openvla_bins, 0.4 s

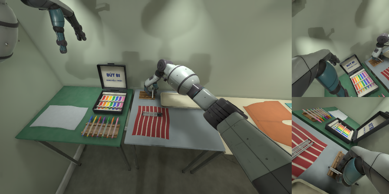R 52 -31 887, 17 70 69, -98 6 18, 15, tips 21 40 153, 30 75 155, 6 75 155. L -303 -230 453, 0 70 71, -7 71 -70, 119, tips 21 14 152, 30 -130 154, 6 -130 154. Base. Camera 642, 0 -70 -71

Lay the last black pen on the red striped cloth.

128 129 129 128 128 128 24 128 130 128 128 125 128 128 125 128 128 128 128 128 128 128 255 128 128 128 128 128 128 128 128 128 128 128 128
